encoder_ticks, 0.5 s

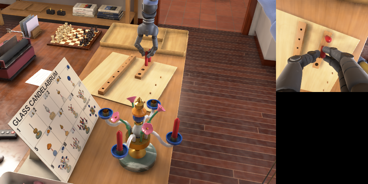R joints 31 122 -65 95 -57 25 -68, 264 -979 104, 1 0 -100, -82 57 -1, 6, tips 0 -16 177, 15 10 178, -15 14 178. Torso joints 580. Base. Camera 961 223 861, -38 -71 -59, -89 46 3
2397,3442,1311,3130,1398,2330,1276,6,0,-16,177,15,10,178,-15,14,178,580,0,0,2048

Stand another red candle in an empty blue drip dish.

2372,3475,1402,3138,1333,2366,1338,0,0,-12,176,15,9,178,-15,10,178,580,0,0,2048
